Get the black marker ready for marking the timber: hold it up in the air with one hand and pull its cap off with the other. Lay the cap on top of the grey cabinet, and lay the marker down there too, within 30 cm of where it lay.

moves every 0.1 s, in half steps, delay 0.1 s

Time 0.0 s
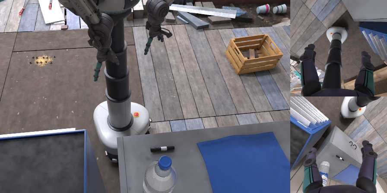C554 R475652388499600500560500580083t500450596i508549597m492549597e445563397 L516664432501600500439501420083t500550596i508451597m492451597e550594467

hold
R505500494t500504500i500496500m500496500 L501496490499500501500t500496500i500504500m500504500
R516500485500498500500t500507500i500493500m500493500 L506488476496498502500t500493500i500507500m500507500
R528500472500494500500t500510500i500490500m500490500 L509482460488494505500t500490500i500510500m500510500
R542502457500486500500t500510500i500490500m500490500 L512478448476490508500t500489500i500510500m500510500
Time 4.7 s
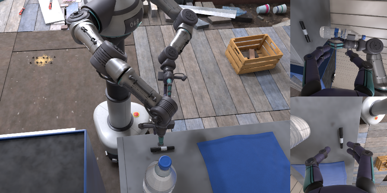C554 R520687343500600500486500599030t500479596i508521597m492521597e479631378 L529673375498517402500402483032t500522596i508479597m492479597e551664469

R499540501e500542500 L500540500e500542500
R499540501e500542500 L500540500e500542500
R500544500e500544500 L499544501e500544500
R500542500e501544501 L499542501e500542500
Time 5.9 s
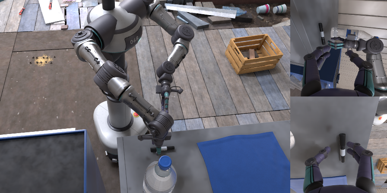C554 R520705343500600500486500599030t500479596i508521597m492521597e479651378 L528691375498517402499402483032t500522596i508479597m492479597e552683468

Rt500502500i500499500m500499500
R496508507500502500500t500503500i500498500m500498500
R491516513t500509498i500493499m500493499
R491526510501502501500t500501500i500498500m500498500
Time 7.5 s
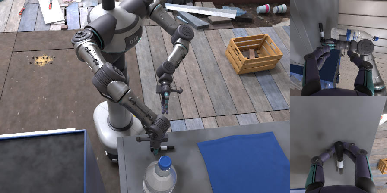C554 R519714345500600500488500599010t500490596i508512597m492511597e478652377 L529691375498517402500402483032t500522596i508479597m492479597e551683468

hold
R500500500
R500488500
R499474501
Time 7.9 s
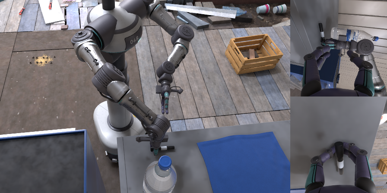C554 R519714345500600500488500599009t500491595i508511596m492511596e478652377 L529691375498517402500402483032t500522596i508479597m492479597e551683468

R496454513503502500500
R493440526506504500500
R487438547513512501500
R481444566521518500500
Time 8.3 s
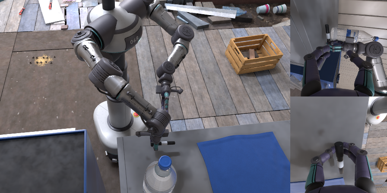C554 R518705348500600502489498599009t500491595i508511596m492511597e475646378 L529691375498517402500402483032t500522596i508479597m492479597e551683468

R478454572521516500500
R479464568516514501500
R484476553510508501500
R489486536
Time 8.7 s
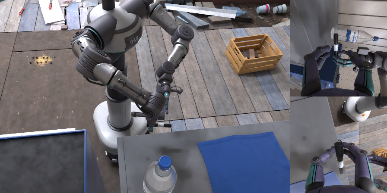C554 R514695362500599516501484599009t500491595i508511596m492511597e466635379 L529691375498517402500402483032t500522596i508479597m492479597e551683468

R494492519
hold
hold
R501500501
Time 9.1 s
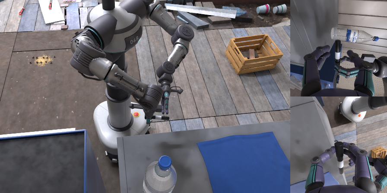C554 R512693367500598517502483598009t500491595i508511596m492511597e464632380 L529691375498517402500402483032t500522596i508479597m492479597e551683468

L501500499t500499500i500501500m500501500
R500500500 L499506486500500506500t500496500i500504500m500504500
L497510470499500513500t500495499
L498510469499498510500t500499500i500501500m500501500
L499506475t500498500i500502500m500502500
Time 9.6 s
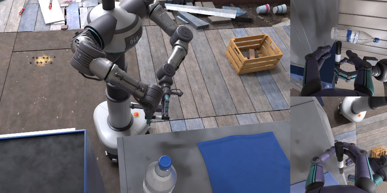C554 R512693367500598517502483598009t500491595i508511596m492511597e464632380 L528693371497517402504402483027t500519596i508481597m492481597e549684466

Lt500496500i500505500m500505500
L500500497
Lt500496500i500505500m500505500
Lt500496500i500505500m500505500
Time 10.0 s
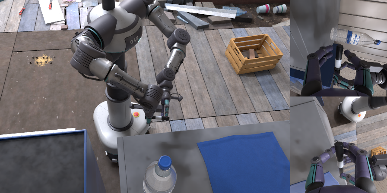C554 R512693367500598517502483598009t500491595i508511596m492511597e464632380 L528694368497517401506402483019t500515596i508485597m492485597e547685463

Lt500496500i500505500m500505500
Lt500496500i500505500m500505500
Lt500496500i500505500m500505500
Lt500498499i500502499m500502499
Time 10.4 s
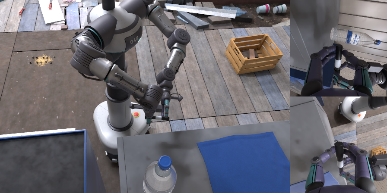C554 R512693367500598517502483598009t500491595i508511596m492511597e464632380 L528694368497517401506402483011t500512596i508490597m492490597e547685463

Lt500490496i500507497m500507497
Lt500483491i500512494m500513494
Lt500480489i500515493m500515493
R493498502 Li500516492m500516492
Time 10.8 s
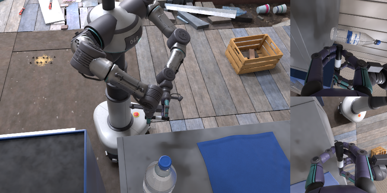C554 R512693367500598517502483598009t500491595i508511596m492511597e464632380 L528694368497517401506402483008t500510596i508491597m492491597e547685463

R485498502
R470498500
R458498502 Li500515493
R459498503 L500498500
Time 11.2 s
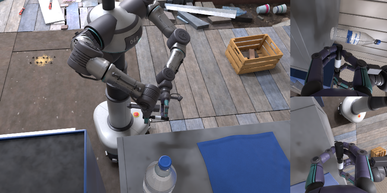C554 R509692367500598517502483598009t500491595i508511596m492511597e461631380 L528694368497517401506402483007t500510595i508492596m492491596e547685463

R466498502
R480498501
R492498500
hold
